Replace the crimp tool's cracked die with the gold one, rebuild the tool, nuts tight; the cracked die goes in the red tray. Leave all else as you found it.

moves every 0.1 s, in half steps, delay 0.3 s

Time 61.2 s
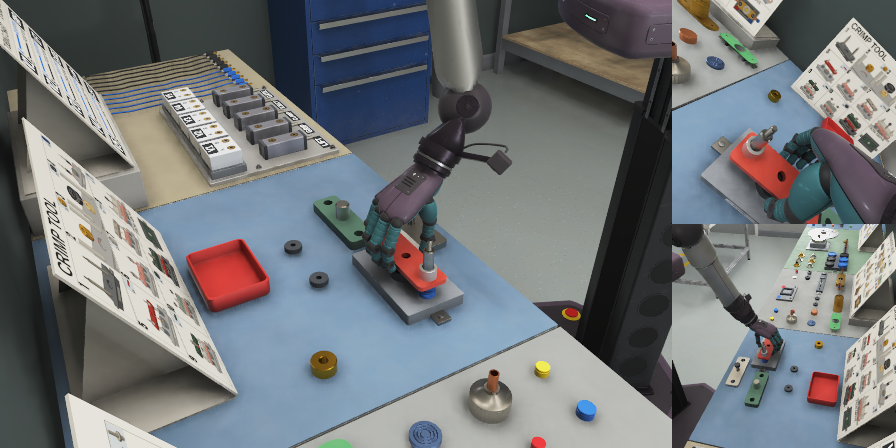C534 R520644433500600500417500444050t515513625i521579625m504578626r488579622l472579609e531514490

Rt501515498i500492499m500495498
Rt502524495i500486497m500492497r500496499
Rt501525495i500486498m500492498r500495499
Rt501526494i500485497m500490498l500498500
R503488503
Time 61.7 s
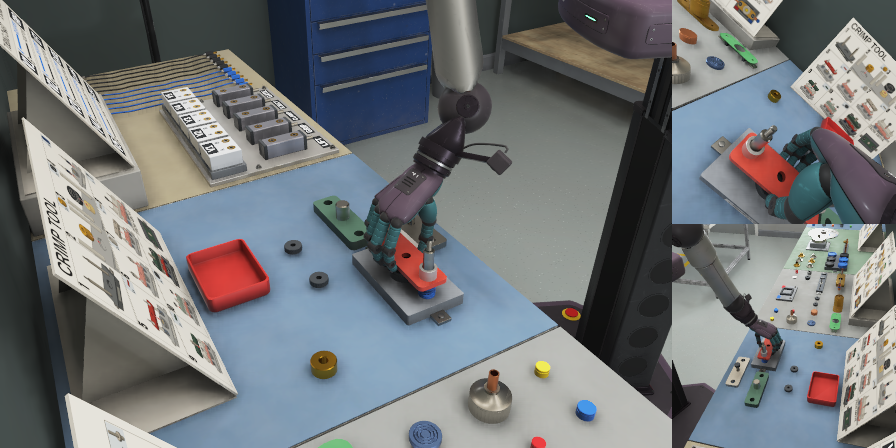C534 R520644433500600500417500444045t516516624i521577625m504575625r487573622l472573609e531514490

R503478503
R501462501
R501448501
R501436501
R503436503
R503436503
R503440503
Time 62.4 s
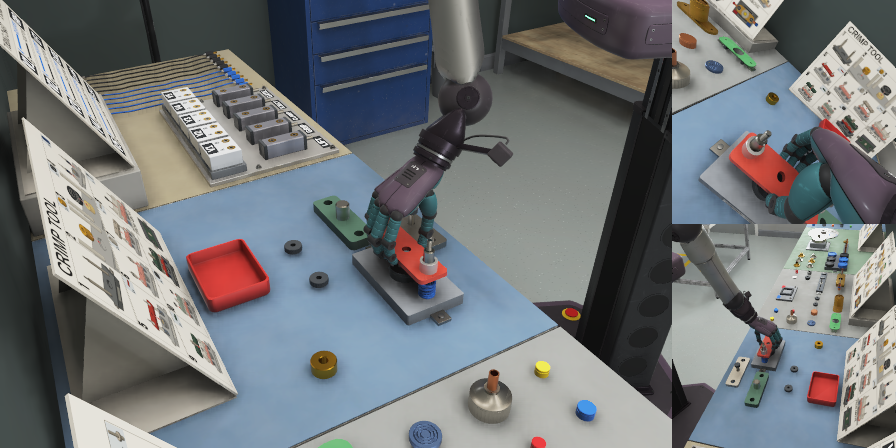C534 R520640433500600500417500444045t516516624i521577625m504575626r487573622l472572609e532510490

R501440501
R501444501e524452503
R500460503
hold
R500490503
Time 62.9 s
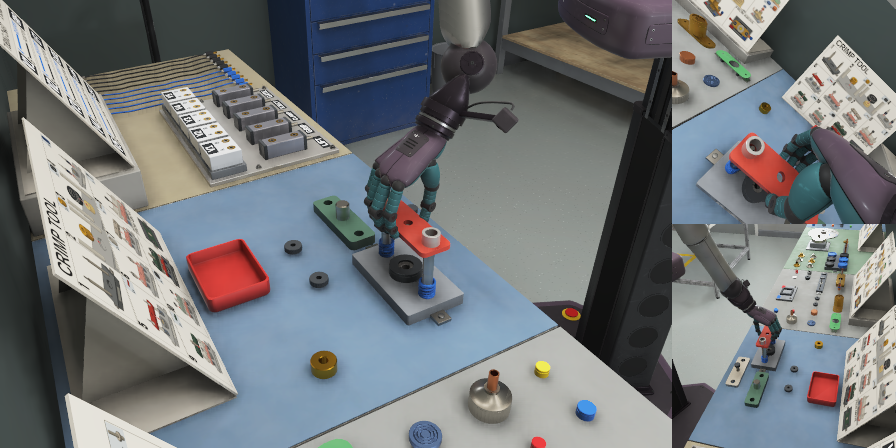C534 R520626433500600500417500444045t516516624i521577625m503575626r487573622l472572609e538495491

hold
hold
R497484503
R486472506
R464470513
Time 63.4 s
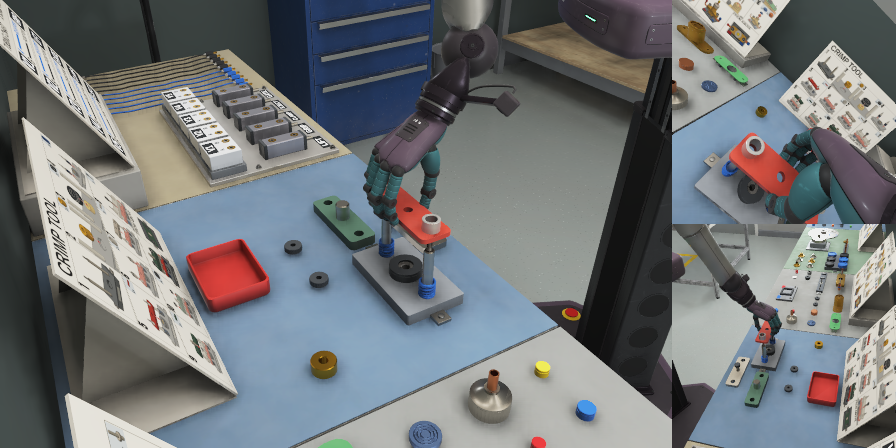C534 R520623433500600500417500444045t516516624i521577625m503575626r487573622l472572609e539493492

R440476521
R419492527t499526494
R407504532
R401516532
R404524532
